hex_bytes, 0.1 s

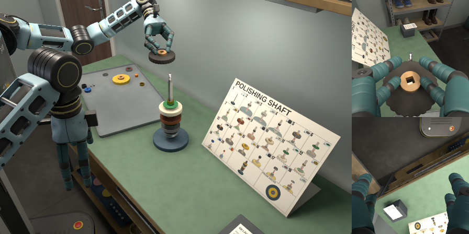R -208 459 452, 0 100 0, -20 0 98, 112, tips 19 -66 131, 19 66 131, -19 66 131, -19 -66 131. L -49 437 1002, 29 50 -81, -94 0 -34, 25, tips 19 20 131, 19 -20 131, -19 -23 131, -19 23 131. Base. Camera 812, 0 60 80, 100 0 0

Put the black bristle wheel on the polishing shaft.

8008008008008008000008008008008008008008008008008008008008798058E181C8037FAC6D8008008008008008008008008008007F3800800800800
